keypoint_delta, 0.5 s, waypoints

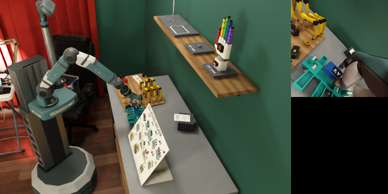R -65 1135 1464, 1 100 -10, 99 0 13, 15, tips 16 27 124, 15 68 125, 6 45 63. Base. Camera 1258, 0 58 81, 100 0 0

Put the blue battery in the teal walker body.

R501530498514499501485499497t502519494i503481494m500500500 B500500500
